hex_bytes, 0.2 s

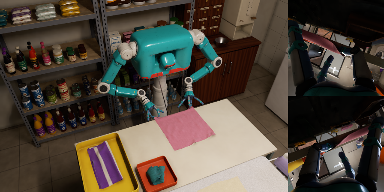R 70 1291 1284, 57 47 -67, 55 -83 -11, 24, tips 0 -18 123, 95 0 110, 0 19 123, -96 0 109. L 340 1294 1394, 1 47 -88, 35 82 45, 23, tips 0 19 123, 96 0 109, 0 -18 124, -96 0 108. Base. Camera 1307, -1 64 76, 100 2 0

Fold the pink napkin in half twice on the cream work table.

7E68067FA800800800DF580082C7FF8008008008007D18007ED8007F97EA7FC7F3800800800DE18007E48017FE8007F580082780A80180080E800800800
